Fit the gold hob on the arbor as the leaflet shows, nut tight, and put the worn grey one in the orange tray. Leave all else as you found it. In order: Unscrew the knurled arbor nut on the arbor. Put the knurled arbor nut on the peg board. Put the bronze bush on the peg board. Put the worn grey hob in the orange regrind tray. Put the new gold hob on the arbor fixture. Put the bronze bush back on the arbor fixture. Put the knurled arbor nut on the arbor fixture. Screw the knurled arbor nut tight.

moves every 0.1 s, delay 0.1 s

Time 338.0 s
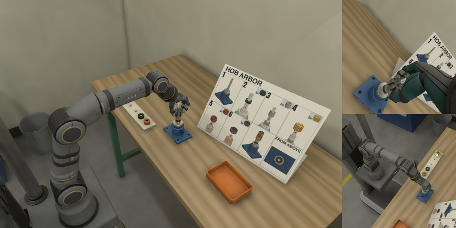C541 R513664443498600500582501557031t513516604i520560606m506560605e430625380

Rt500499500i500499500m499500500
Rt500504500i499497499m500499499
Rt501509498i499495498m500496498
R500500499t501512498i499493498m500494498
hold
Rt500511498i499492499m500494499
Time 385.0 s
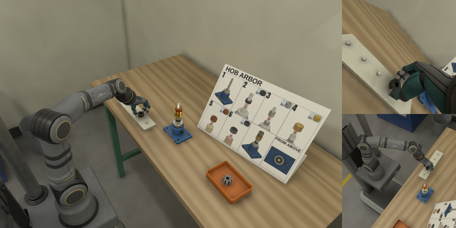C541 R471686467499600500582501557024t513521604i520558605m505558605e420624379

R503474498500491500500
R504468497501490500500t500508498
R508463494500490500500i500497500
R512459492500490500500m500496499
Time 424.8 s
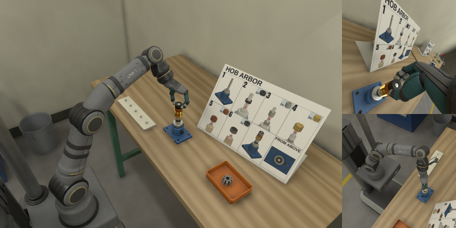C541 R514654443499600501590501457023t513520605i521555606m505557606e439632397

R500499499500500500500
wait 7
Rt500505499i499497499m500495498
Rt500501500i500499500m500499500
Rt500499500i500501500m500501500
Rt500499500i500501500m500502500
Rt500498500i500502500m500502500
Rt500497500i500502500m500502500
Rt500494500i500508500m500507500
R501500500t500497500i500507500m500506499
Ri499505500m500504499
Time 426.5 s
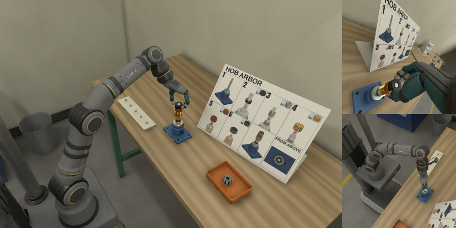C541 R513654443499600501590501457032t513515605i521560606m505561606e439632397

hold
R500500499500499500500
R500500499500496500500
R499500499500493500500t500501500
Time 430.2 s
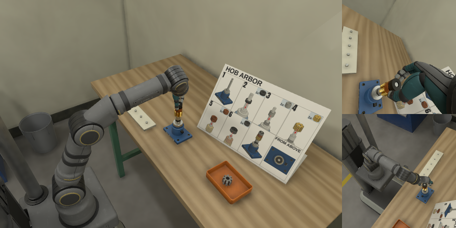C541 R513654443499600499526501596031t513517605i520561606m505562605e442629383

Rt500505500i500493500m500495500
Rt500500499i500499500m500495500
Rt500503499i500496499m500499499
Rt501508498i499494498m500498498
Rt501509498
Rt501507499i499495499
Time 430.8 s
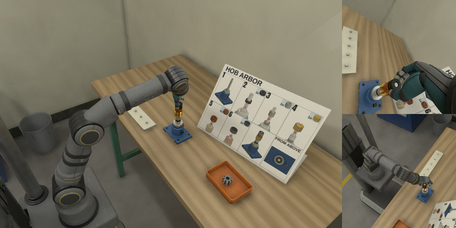C541 R513654443499600499526501596024t513521604i520557606m505558605e443629383

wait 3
R501500499500503500500t501507499
R501500500500506500500i499494499m500497500
R500500500500512500500i499494498
R500500500500516500500
R500500500500520500500t501508498
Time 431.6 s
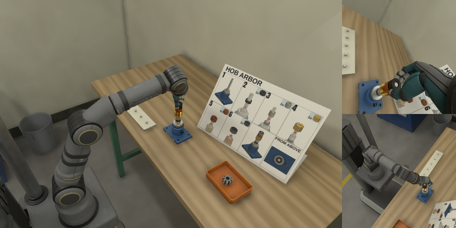C541 R513654443499600499532501595024t512521605i520557606m506557605e441629383

R500500499500522500500
R500499499500523500500
R500499499500524500500t502506499
R500499500500524500500t502506499
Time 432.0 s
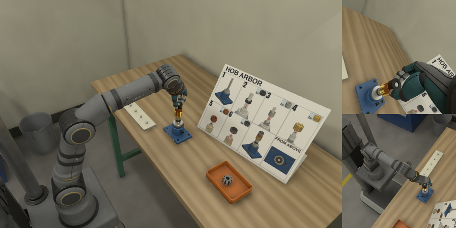C541 R513654443499600499554501584024t512521604i520557605m506557605e436627382

R500499500500524500500t502507499m500497499
R500499499500524500500t503508499
R500499499500524500500t503509498i499493499m500496498
R499500500500524500500
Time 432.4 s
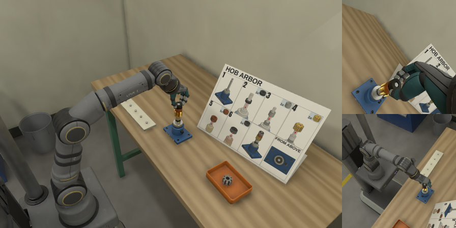C541 R513654443498600500575501566024t512521605i520557605m506558606e432626381

R499500500500524500500
R499499500500524500500
R500499500500524500500
R500499500500524500500
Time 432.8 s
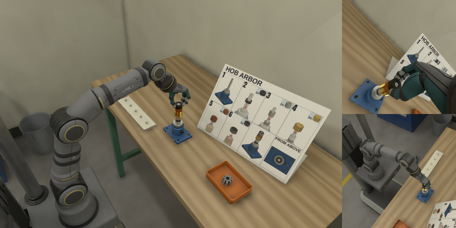C541 R513654443498600500591501542023t513522604i520558606m506558605e431626382

R500499500500524500500
R500499500500524500500
R500500500500524500500
R500500500500524500500
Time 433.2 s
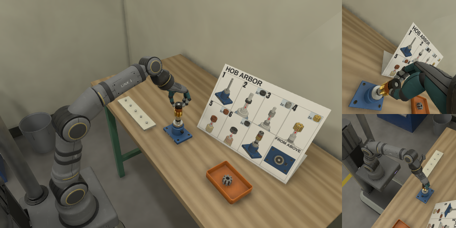C541 R513654443499600501599501516023t513521604i520557606m506558605e432626385

R500500500500524500500
R500500500500524500500
R500500500500524500500
R500500501499523500500
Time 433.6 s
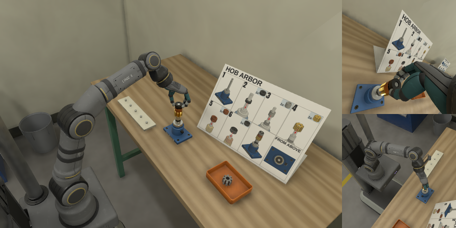C541 R513654443499600501599501488023t513521604i520557606m506558605e434628389

R500500501499520500500
R500500501500516500500
R500500500500512500500
R500500500500508501500
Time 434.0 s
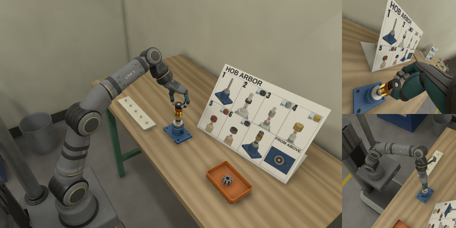C541 R513654443500600501593501464023t513521604i520557606m506558605e437631395

hold
hold
hold
hold
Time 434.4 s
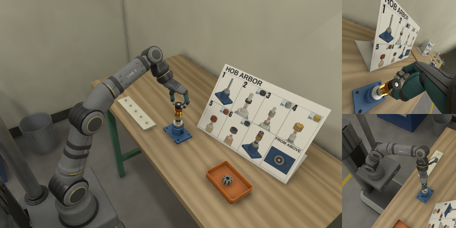C541 R513654443499600501590501457025t512520604i520558606m506558605e439632397

Rt501504499i499496499m500498499
Rt499500500i500499500m500499500
Rt500499500i500501500m500501500
Rt500498500i500502500m500502500
Rt501498500i500502500m500502500
Rt501497500i500503500m500503500
Rt500495500i500506499m500506500
Rt500496500i499505499m500505500
Ri499502499m500502500
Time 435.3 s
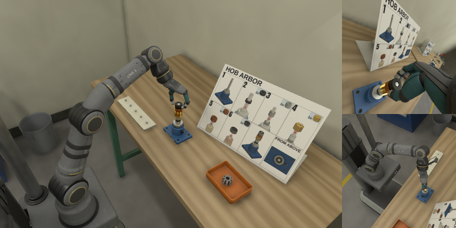C541 R513654443499600501590501457032t513517604i521562606m506562605e439632397

hold
R501500499500498500500
R501500499500495500500
R501499499500491500500
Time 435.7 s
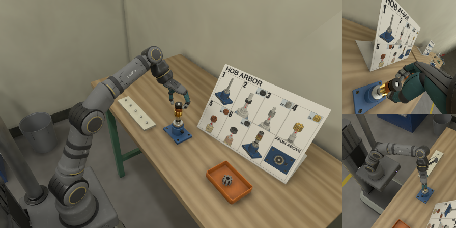C541 R513654443499600501591501458037t513515604i520564605m506565605e439632397

R501499499500486500500
R501499499500482500500
R500499499500479500500
R500499500501477500500
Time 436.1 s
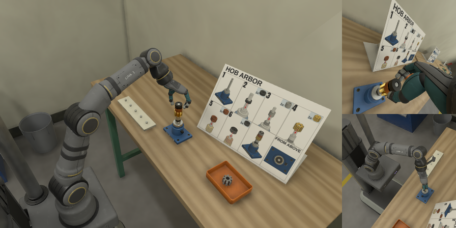C541 R513654443499600500596501474037t513515604i520564605m506565605e437630393

R501499500501476500500
R501500500501476500500
R501500500500476500500
R501499500500476500500
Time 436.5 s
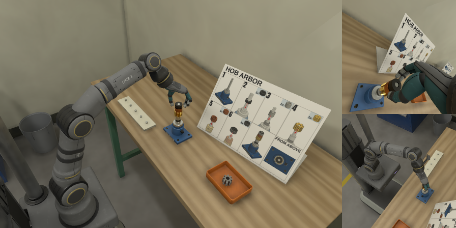C541 R513654443499600501600501501037t513515604i520564605m506565605e434627388

R501499500500476500500
R501499499500476500500
R500500499500476500500
R500500499501476500500
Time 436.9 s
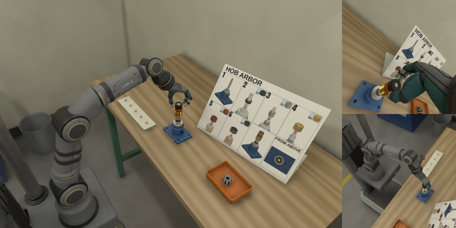C541 R513654443499600500596501529037t513515604i520564605m506565605e432626384

R501500499501476500500
R501500500500476500500
R501500500500476500500
R500500500500476500500
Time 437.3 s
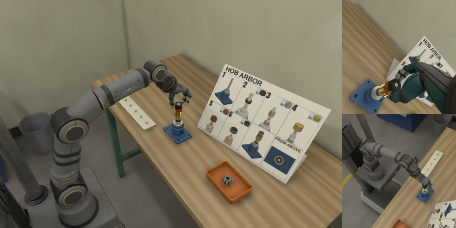C541 R513654443499600500584501555037t513515604i520564605m506565605e431626382

R500500499500477500500
R500500500500476500500
R500500500500476500500
R501500500500476501500
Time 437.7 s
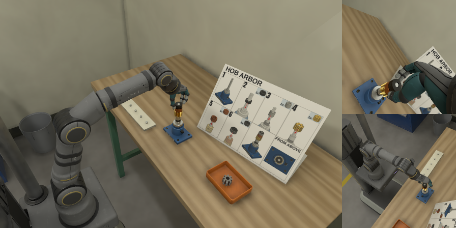C541 R513654444499600499566501575037t513515604i520564605m506565605e433626381

R501500499500476501500
R501501500500477501500
R501500499500478500500
R501500500500482500500
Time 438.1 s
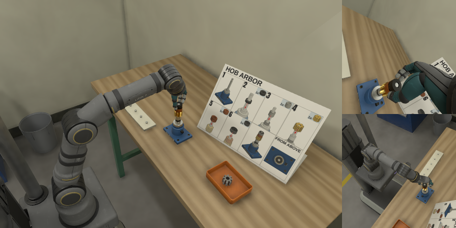C541 R513654444499600499542502591037t513515604i520564605m506565605e438628382

R501500500500485500500
R501500500501490500500
hold
hold
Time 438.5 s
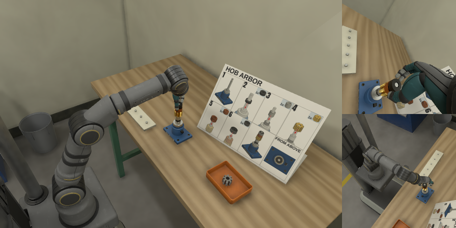C541 R513654444499600499527501596037t513515604i520564605m506565605e442629383

hold
Rt500506500i500496500m500495500
hold
Ri500496500m500495500
Rt500502500i500496500m500495500
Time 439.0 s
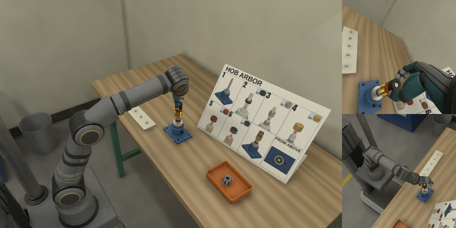C541 R513654444499600500526501597030t513518604i520562605m506561605e443629383

Rt500499500i500496500m500495500
Ri500496500m500495500
Ri500496500m499500500
Ri500496500m500501500
Rt500504500i500499500m500497499
Rt501508498i500498499m500495498
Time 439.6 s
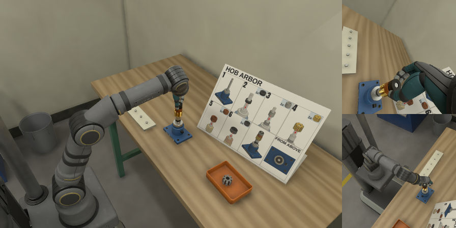C541 R513654444499600500526501597025t513519605i520556606m506557606e443629383

Rt500505499i500499499m500496499
Rt500505499i500498499
hold
Rm500496499
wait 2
R500500499499503500500
R500500499499507500500
R500500499500512500500
R500499500500516500500t501505499
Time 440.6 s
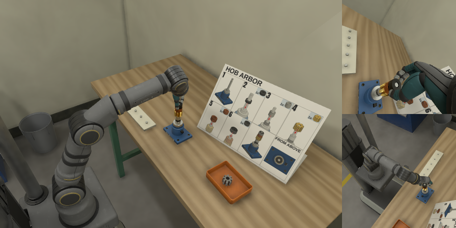C541 R513654444499600499529501596024t512519604i520556605m506556606e442629383

R500499500500520500500
R500499500500522500500t502506499
R500500500500523500500i499497500
R500499499500524500500
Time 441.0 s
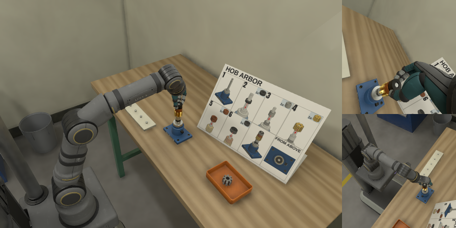C541 R513654444499600499548501588024t512519604i520556605m506556606e437627382

R500499499500524500500m499495498
R500500499500524500500t502507499
R500500499500524500500i499496499
R500499499500524500500
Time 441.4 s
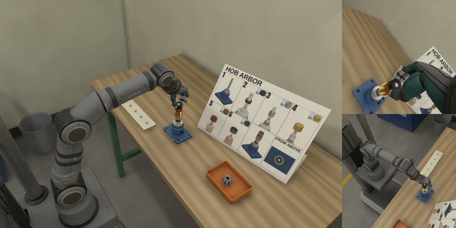C541 R513654443499600500570501571024t512520604i520556605m505556605e433626381

R500499500500524500500
R499499500500524500500
R499500500500524500500
R499500499500524500500
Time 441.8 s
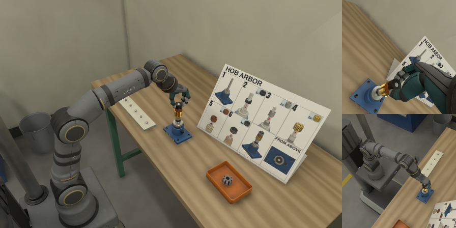C541 R514654443498600500587501549024t513520604i520556605m505556605e431626382

R499500500500524500500
R499499500500525500500
R500499500500525500500
R500500500500524500500
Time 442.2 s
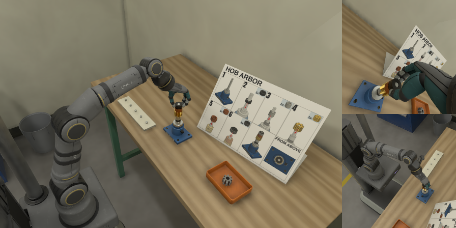C541 R513654443499600501597501523023t513521604i520557605m505557605e431626384

R500500500499524500500
R499500500499524500500
R499500500500524500500t500506499
R499500500500524500500
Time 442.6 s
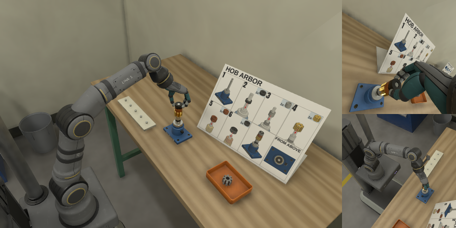C541 R513654443499600501600501495024t513520604i520557605m505557605e434628388

R499500500500523500500
R499500500500521501500
R499500500500517501500
R499500500500512501500
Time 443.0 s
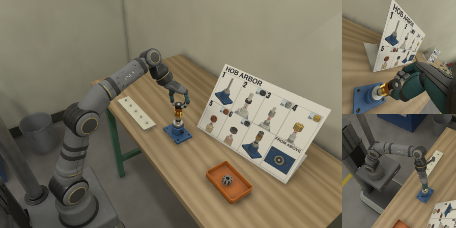C541 R513654443500600501595501468023t512521604i520557605m505557605e437630393

R499500501499507500500
hold
hold
hold
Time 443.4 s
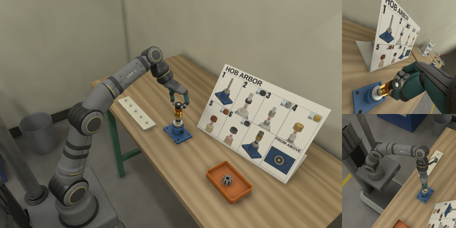C541 R513654443500600501591501458023t512521604i520557605m505557605e438632396

hold
Rt500503499i500498499m500497499
Rt500499500i500499500m500499500
Ri500501500m500501500
Rt500498500i500502500m500501500
Rt500498500i500502500m500502500
Rt500497500i500502500m500502500
Rt501495500i500506500m500505499
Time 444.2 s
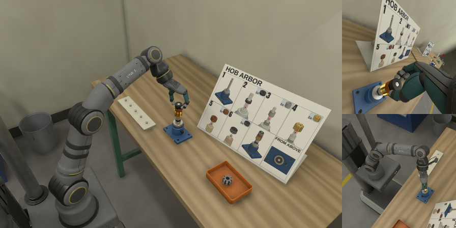C541 R513654443500600501591501458029t512519604i520560606m505560606e438632397

Rt501496500i500505500m500505499
Ri500503499m500503499
hold
R501499499500499500500i500499500
R501500499500496500500
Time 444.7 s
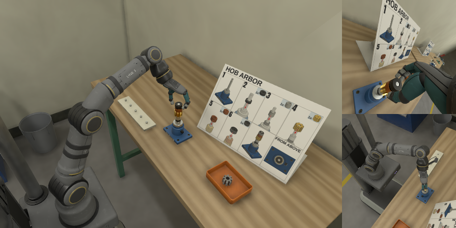C541 R513654443500600501591501458037t512515604i520564605m505565605e438632397

R500500499500491500500
R500500499500486500500
R500499499501482500500
R501499499501479500500
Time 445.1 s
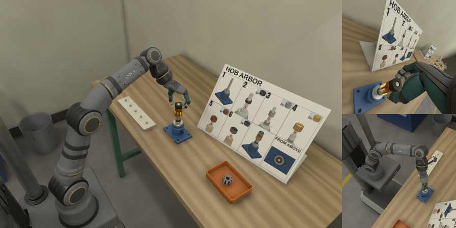C541 R513654443499600501594501465037t512514604i520564605m505564605e437631394

R501499499500477500500
R501500499500476500500
R501499499500476500500
R500499499500476501500
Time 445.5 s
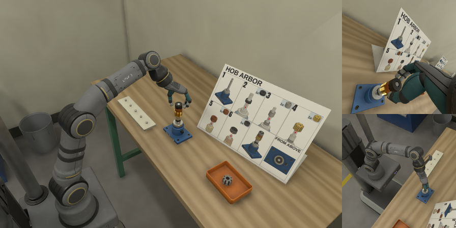C541 R513654443499600501600501490037t512514604i520564605m505564605e434628389

R500499500500476500500
R501500500500476500500
R501500499501476500500
R501499499501476500500
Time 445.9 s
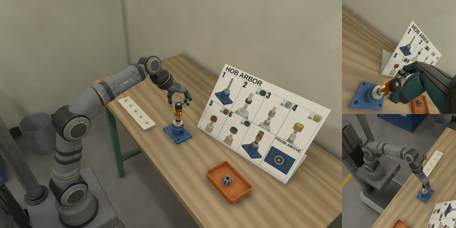C541 R513654443499600500598501519037t512514604i520564605m505564605e432626384

R501499499500476500500
R501500499500476500500
R501500499500476500500
R501500500500476500500
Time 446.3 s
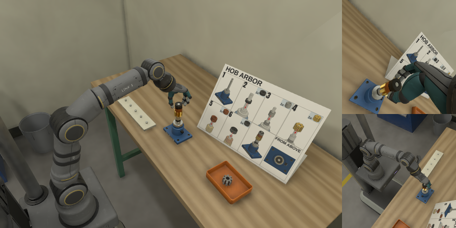C541 R513654443499600500589501545037t512514604i520564605m505564605e431626382

R501500500500476500500
R501500500500476501500
R500499500500476501500
R500500499500476501500
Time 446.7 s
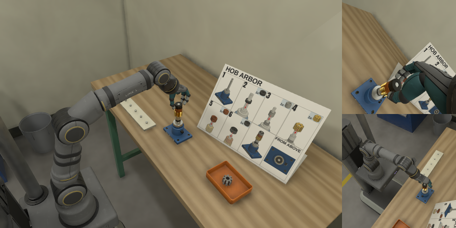C541 R513654443499600499573501568037t512514604i520564605m505564605e432626381

R500500500500476500500
R501500499500476500500
R501500500500477500500
R501500500500479500500
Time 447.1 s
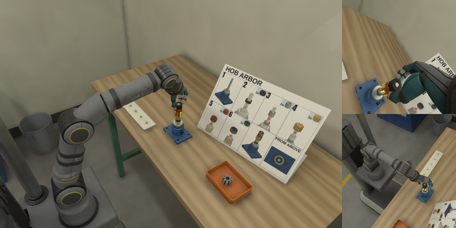C541 R513654443499600499551501586037t512514604i520564605m505564605e436627382

R500500500501482500500
R500500500501485500500
R500500499500490500500
hold
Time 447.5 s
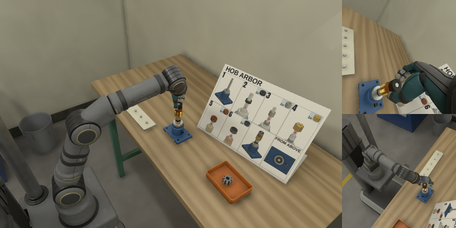C541 R513654443500600499530501595037t512514604i520564605m505564605e441629383

R501500500500498501500
hold
Rt500505500i500495500m501496500
hold
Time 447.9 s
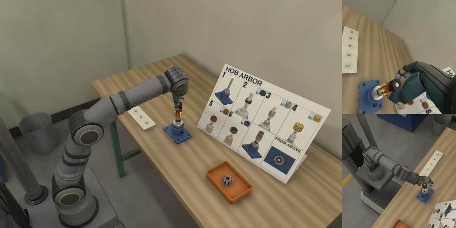C541 R513654443499600499526501597037t512514604i520564605m505564605e442629383

Ri500495500
Rt500504500i500495500m500496500
Rt500504500i500495500m500496501
Ri500495500m500496501
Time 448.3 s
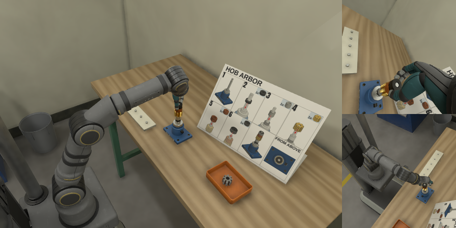C541 R513654443499600499526501597027t513519604i520558605m506560605e443629383

Rt500499500i500499500m499500500
Rt500504499i499497499m500499499
Rt501509498i499495498m500497498
hold
Rm500496499
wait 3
R500499499500503500500
R500499499500507500500
R500499499500512500500
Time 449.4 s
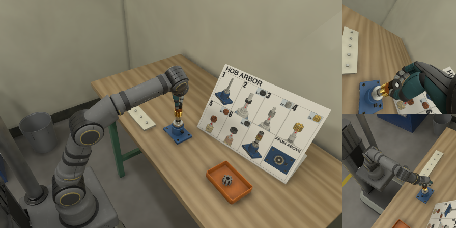C541 R513654444499600499526501596024t513521604i520556605m506558605e442629383

R500499499500516500500
R501499499500520500500
R501499500500522500500
R501499499500524500500
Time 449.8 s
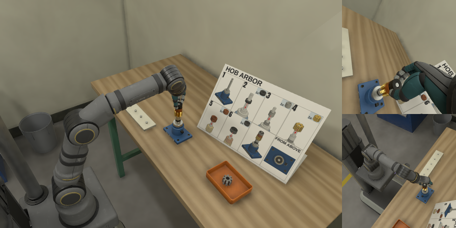C541 R513654443498600499542501591023t512521604i520556605m506558605e438628382

R501499499500524500500
R501499499500524499500
R501499500500524499500
R500499500500524499500
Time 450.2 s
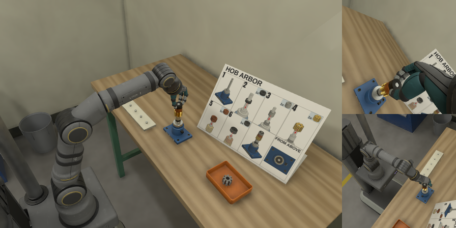C541 R513654443498600500565501576024t513521604i520556605m506558605e434626381

R500499500500524500500
R501499500500524500500
R501499500500524500500
R501499500500524500500
